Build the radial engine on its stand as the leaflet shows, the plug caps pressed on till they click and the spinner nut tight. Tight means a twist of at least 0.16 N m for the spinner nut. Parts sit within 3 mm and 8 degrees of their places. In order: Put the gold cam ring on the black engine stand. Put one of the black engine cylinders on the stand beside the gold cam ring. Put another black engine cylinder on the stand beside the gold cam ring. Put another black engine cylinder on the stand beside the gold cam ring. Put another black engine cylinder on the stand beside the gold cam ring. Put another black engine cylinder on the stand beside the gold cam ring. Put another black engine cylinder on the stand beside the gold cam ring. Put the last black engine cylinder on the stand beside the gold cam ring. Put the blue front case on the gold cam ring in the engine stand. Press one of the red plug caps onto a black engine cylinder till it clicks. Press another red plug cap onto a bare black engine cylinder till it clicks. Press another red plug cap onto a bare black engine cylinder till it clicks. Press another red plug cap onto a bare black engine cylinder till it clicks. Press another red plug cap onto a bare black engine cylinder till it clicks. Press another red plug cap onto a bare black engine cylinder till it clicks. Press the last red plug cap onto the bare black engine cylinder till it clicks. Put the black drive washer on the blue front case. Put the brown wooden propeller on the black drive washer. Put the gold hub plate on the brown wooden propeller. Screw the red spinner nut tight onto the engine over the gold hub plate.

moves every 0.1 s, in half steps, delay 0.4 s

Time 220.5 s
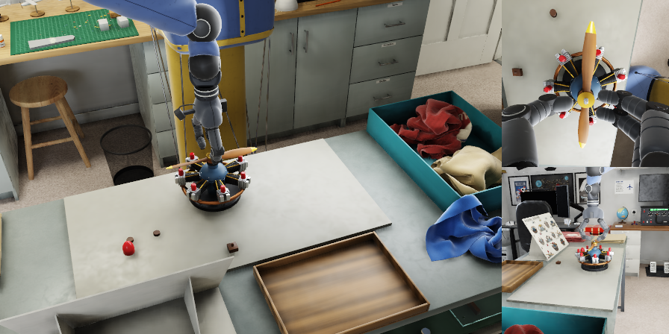C538 R468711534499600502462498593037t500469659i515528660m485528660e369584555

R420534414498450499500e464544503
R420536412498450501500e467550499
R418540412498452501500e482540497
R420542412498452501500e485546496
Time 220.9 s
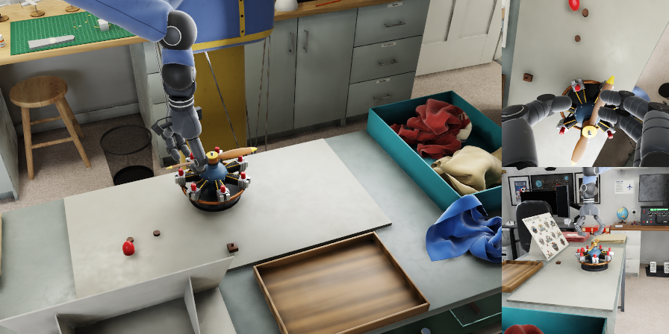C538 R451714516498600502434497575043t500466659i515532660m485532660e360586558

R422542419498454501500e489548493
R433546432498462501500e494550492
R450546449498472501500e494556492
R472536474498484501500
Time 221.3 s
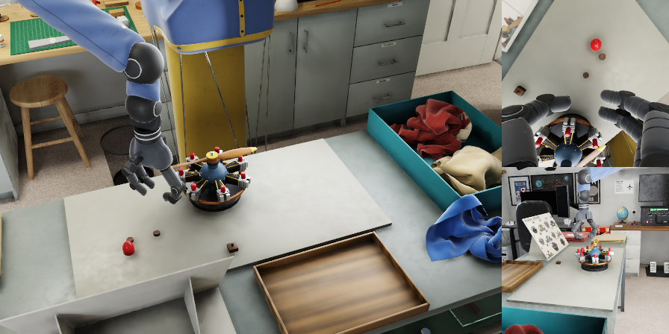C538 R433723496498600502411498545044t500466659i515532660m485532660e354596558

R490524491
R500514500496498501500
R501508502
hold
